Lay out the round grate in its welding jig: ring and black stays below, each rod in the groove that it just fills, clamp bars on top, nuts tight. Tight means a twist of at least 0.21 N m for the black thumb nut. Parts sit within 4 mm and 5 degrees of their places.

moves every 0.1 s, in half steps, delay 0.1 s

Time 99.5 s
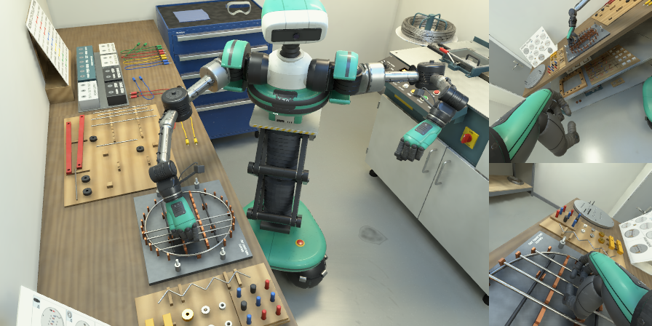C539 R466736450520598508535500406004t518534606i518561608m506545564r490542556l478542551e443681552 L629695494500600500586500551005t518468606i518439608m506456574r490459566l478461559e671667582

R483420529i500499500m500499506r501497503e462460532
R468434558500500502500t500499500m500500506r500499506l501498505
R454466584499500504500m500500506r500499504l500499504
R445488596m500500505r500500503l500500503
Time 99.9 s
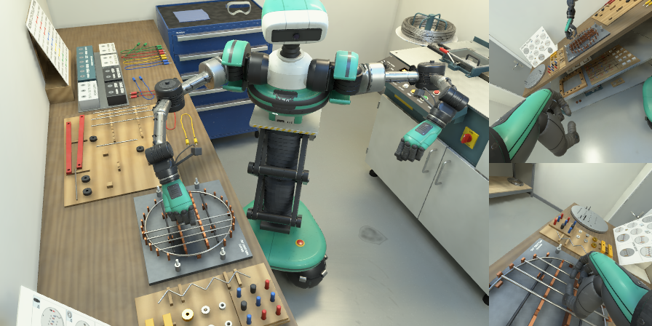C539 R461723459518598507534500406003t518534606i518561608m507544569r490540561l479540555e431675564 L629695494500600500586500551005t518468606i518439608m506456574r490459566l478461559e671667582

R444498598500498502500m500499504r500500502l500500503
R444502598500498502500m500500502r500500502l500500502
R444502598499498504500r500500502
R444500598r500500502
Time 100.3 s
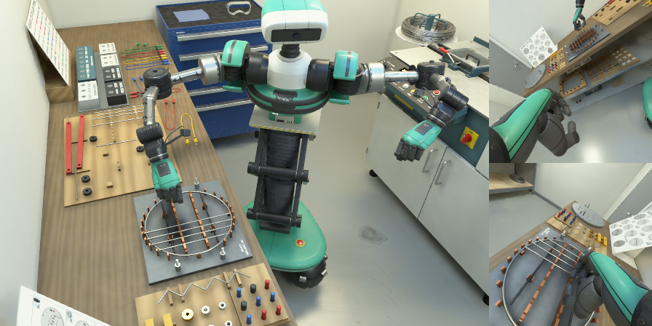C539 R450722477516599505535499406003t518533606i518560608m507543574r490540563l478540558e422675580 L629695494500600500586500551005t518468606i518439608m506456574r490459566l478461559e671667582

R444500600501500502500r500500502l501499501
R442500599501500502500
R443502598500498502500
R443500598499498504500
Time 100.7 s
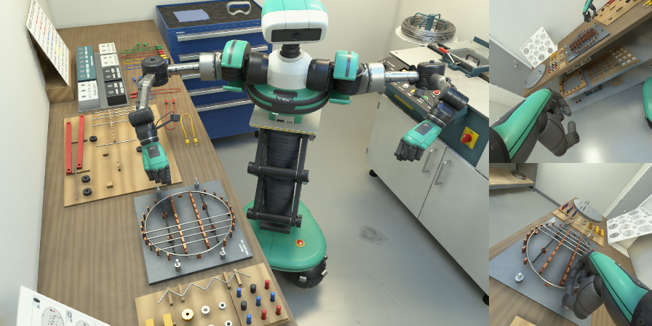C539 R437722501513599504535500406004t518533606i518560608m507544574r490540566l479539559e416673607 L629695494500600500586500551005t518468606i518439608m506456574r490459566l478461559e671667582

R444502598
R444500598501500502500
R443500598501500504500
R443502598e523490585
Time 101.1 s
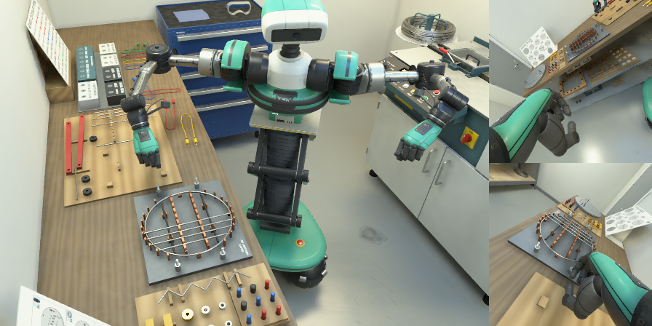C539 R425722522510599503535500406004t518533606i518560608m507544574r490540566l479539559e419669627 L629695494500600500586500551005t518468606i518439608m506456574r490459566l478461559e671667582

R444502598500498502500e527496578
R443500598500498502500e530496573
R443500598499500504500e532494565
R444502598e534498559
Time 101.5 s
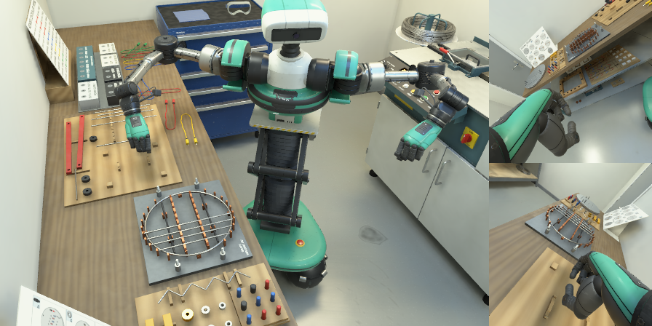C539 R412722542508600502535499406004t518533606i518560608m507544574r490540566l479539559e425668643 L629695494500600500586500551005t518468606i518439608m506456574r490459566l478461559e671666582

R444500598501500504500
R444500598501498504500
R445500596499498504500
R443500596
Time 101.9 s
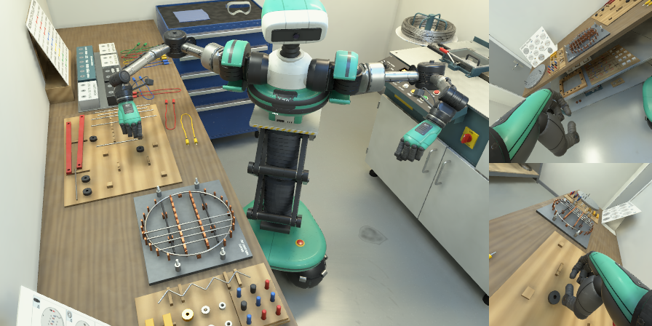C539 R402722561505600502536500407004t518533606i518560608m507544574r490540566l479539559e431668652 L629695494500600500586500551005t518468606i518439608m506456574r490459566l478461559e671667582

R443500596500500502500
R445502596501500504500
R445506596501500504500
R448514591499500504500
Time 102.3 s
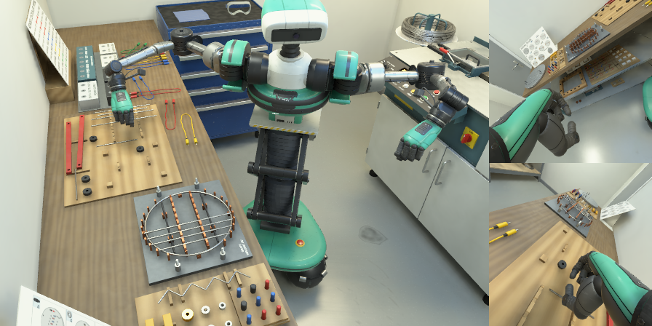C539 R388722584502600501536500407004t518533606i518560608m507544574r490540566l479539559e438669660 L629695494500600500586500551005t518468606i518439608m506456574r490459566l478461559e671667582

R452522583
R463526563501500502500
R476524542
R486516524
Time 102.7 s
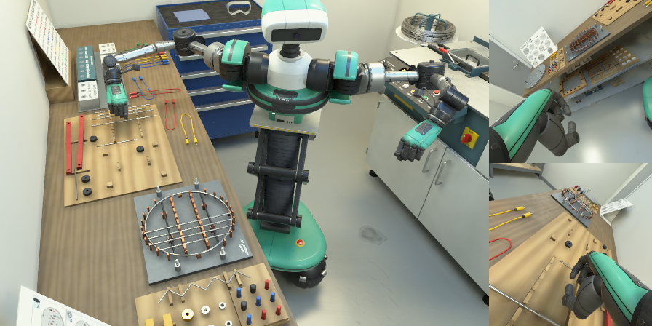C539 R380726599501600500536499407004t518533606i518560608m507544574r490540566l479539559e439671661 L629695494500600500586500551005t518468606i518439608m506456574r490459566l478461559e671667582

R492510515
R494506507
R497504505500500502500
hold
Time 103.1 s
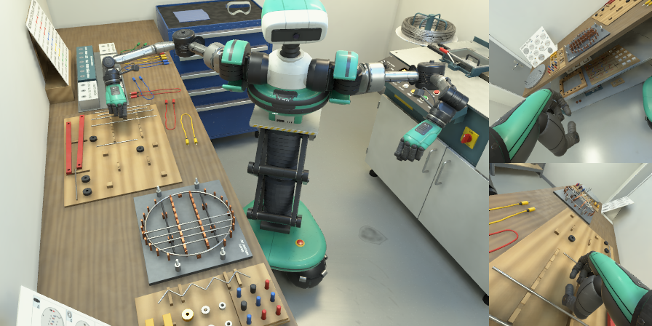C539 R377729603501600500536500407004t518533606i518560608m507544574r490540566l479539559e438671661 L629695494500600500586500551005t518468606i518439608m506456574r490459566l478461559e671667582

hold
hold
hold
hold
R497506512509502496500
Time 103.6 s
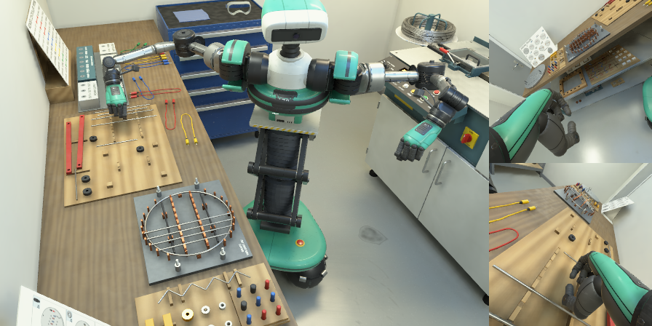C539 R377729603500600500536500407004t518533606i518560608m507544574r490540566l479539559e439671661 L629695494500600500586500551005t518468606i518439608m506456574r490459566l478461559e671667582

R494514525519502490500
R492522533528504486500
R492530535530506484500
R492536527525506487500
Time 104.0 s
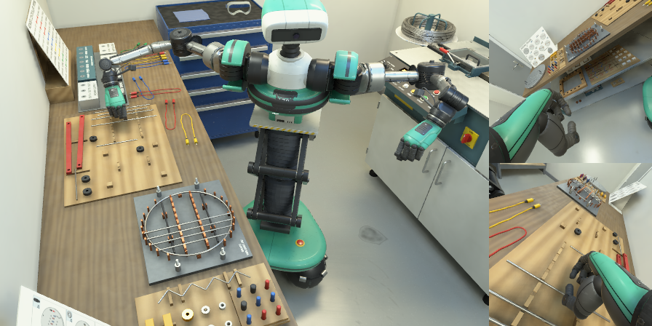C539 R376732609508599515534511407004t518533606i518560608m507544574r490540566l479539559e436669658 L629695494500600500586500551005t518468606i518439608m506456574r490459566l478461559e671667582

R494536515521504490500
R499528506
R500518502
R500510500
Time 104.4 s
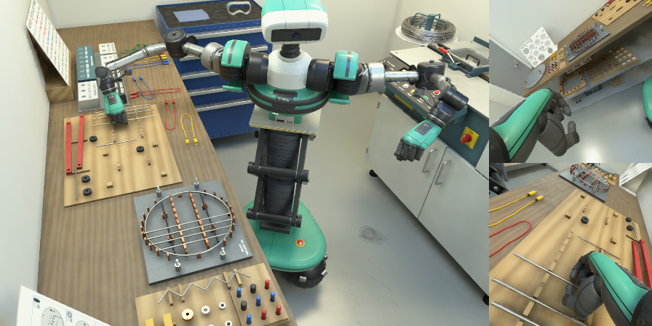C539 R376740613514595526533520408004t518533606i518560608m507544574r490540566l479539559e431669653 L629695494500600500586500551005t518468606i518439608m506456574r490459566l478461559e671667582

R500506500
hold
hold
R500500498t500502501i501497500
Rt500505501i501495500
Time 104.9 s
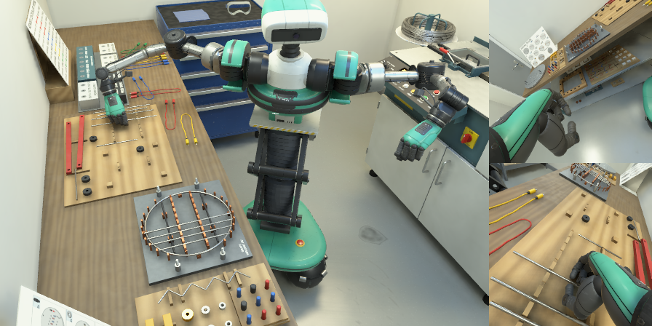C539 R376741613514596526533520408004t518533606i518560608m507544574r490540566l479539559e431669652 L629695494500600500586500551005t518468606i518439608m506456574r490459566l478461559e671667582

Rt500504500i501495499
Rt500503500i500494500
Rt500502500i500495500
hold
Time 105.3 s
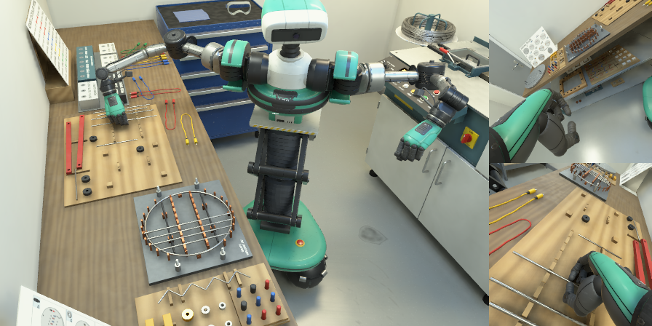C539 R376741613514596526533520408000t518537607i519554608m507544574r490540566l479539559e431669652 L629695494500600500586500551005t518468606i518439608m506456574r490459566l478461559e671667582

Rt500498499i500499499
Rt500501497i501497497m500500498r500501498l500500499
Rt501502497m500500497r500500497l500500497
Rt500504498i501495498m500500497l501500497
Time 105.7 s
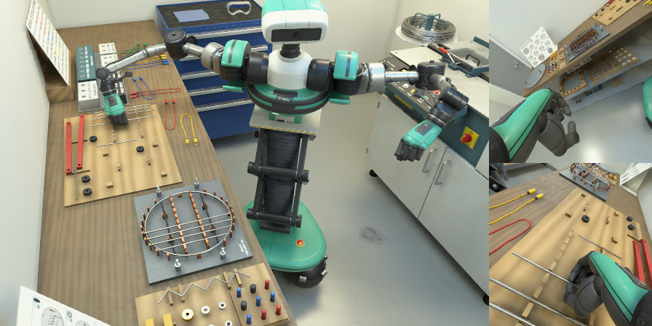C539 R376741613514596526533520408000t518537606i519553607m507544573r490540565l479539559e431669652 L629695494500600500586500551005t518468606i518439608m506456574r490459566l478461559e671667582

Ri500496499m500500497r500500497
Rm500500497r500500497l501501498
R500500502m500500497l500500498
R500498502i501496498m500500497r500500497l500500498
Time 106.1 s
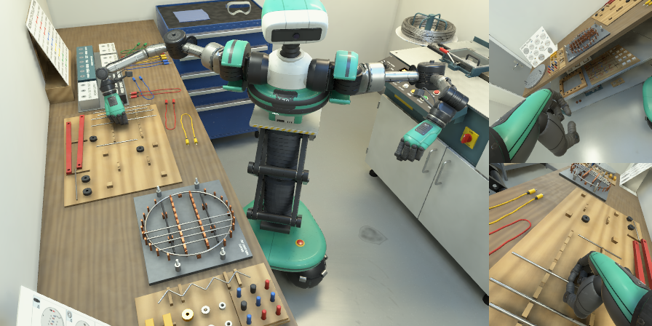C539 R376740612514596526533520408000t518537605i519552608m507544569r490540562l479539556e431669652 L629695494500600500586500551005t518468606i518439608m506456574r490459566l478461559e671667582

R500484502m500500497l500500498
R500464500
R506432493m500500497r500501498l500501498
R513412480496500499500
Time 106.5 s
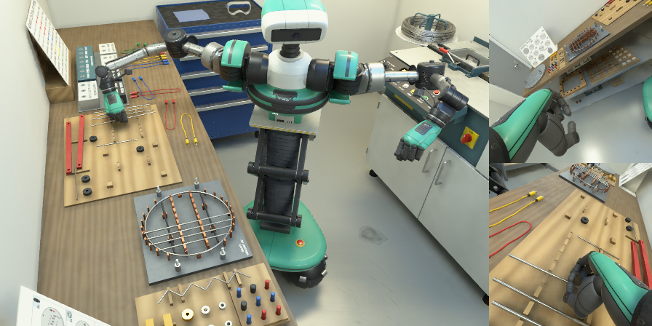C539 R376737613514596526533520408000t518537606i519552608m507544566r490540559l479540553e432668653 L629695494500600500586500551005t518468606i518439608m506456574r490459566l478461559e671667582

R529428453495500497500
R544456424495500497500m500501499r500501499l500501499
R552480407495500497500
R556492402495500497500
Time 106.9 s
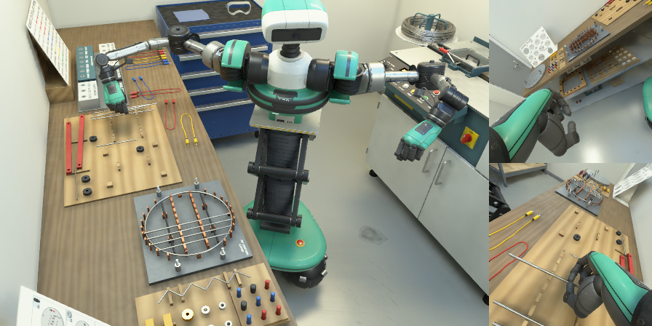C539 R381723603514596523533517407000t518537606i519552608m507544564r490541558l478541552e434665655 L629695494500600500586500551005t518468606i518439608m506456574r490459566l478461559e671667582

R558498401495500497500t501503499r499502499
R557500402494500499500
R557500404492500498500
R557498402492500498500
